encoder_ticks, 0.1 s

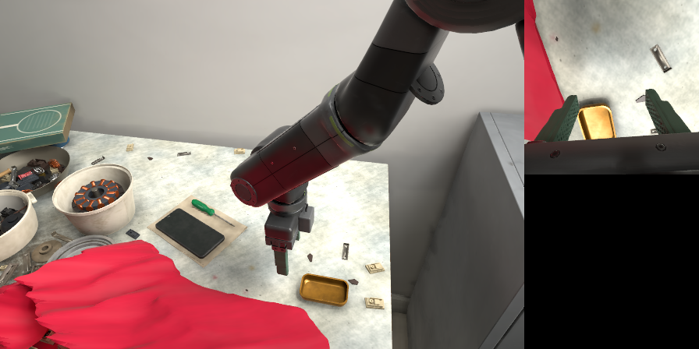R joints -21 50 87 -1 45 -19, 554 120 66, -2 -2 -100, 65 -76 0, 76. Torso joints 430. Camera 183 368 613, 69 -37 -63, -51 -86 -5
1805,2616,3036,2036,2556,1835,76,430

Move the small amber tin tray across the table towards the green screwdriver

1788,2592,3104,2003,2577,1837,76,430
